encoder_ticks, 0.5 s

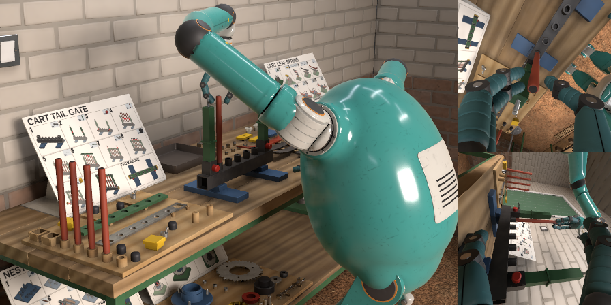R joints 80 96 -122 129 40 65 -9, 287 -174 962, 23 95 21, -24 -15 96, 126, tips 0 -75 146, 12 74 147, -12 74 147. L joints 143 54 -89 96 -57 93 -78, 437 64 1141, 5 2 -100, -85 -52 -5, 26, tips 0 22 146, 12 -21 147, -12 -21 147. Torso joints 433. Base. Camera -721 1568 1523, 58 -77 -28, -80 -60 -1
2953,3138,664,3520,2506,2790,1950,126,0,-75,146,12,74,147,-12,74,147,3677,2668,1035,3143,1402,3103,1158,26,0,22,146,12,-21,147,-12,-21,147,433,0,0,2048

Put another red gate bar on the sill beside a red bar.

2953,3138,664,3520,2506,2790,1950,126,0,-75,146,12,74,147,-12,74,147,3687,2668,1044,3125,1412,3125,1151,27,0,22,146,12,-21,147,-12,-21,147,433,0,0,2048
